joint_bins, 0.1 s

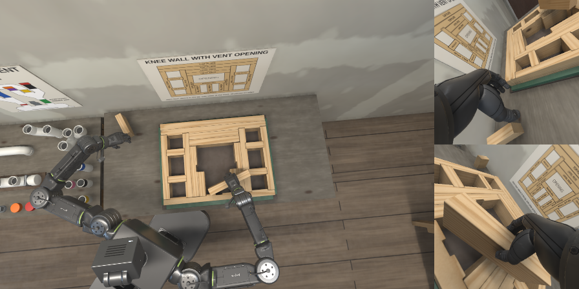R joints 95 59 -109 112 90 -36 -7, 496 -158 185, 5 4 -100, 54 84 6, 32, tips 12 17 104, 18 61 105, 4 61 105, -10 61 102, -23 61 91. L joints 111 107 -106 119 98 -61 -19, 383 421 250, 0 -1 -100, -88 48 0, 48, tips 13 -9 104, 18 -70 105, 3 -69 105, -10 -70 102, -23 -72 92. Torso joints 736. Base. Camera 420 -136 1460, 17 11 -98, 51 -86 0

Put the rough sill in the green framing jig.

122 124 132 135 92 127 169 54 128 128 128 128 128 128 128 128 128 128 128 128 128 128 128 128 128 128 128 128 128 128 153 128 128 128 128 128 128 128 128 128 128 128 128 128 128 128 128 128 128 128
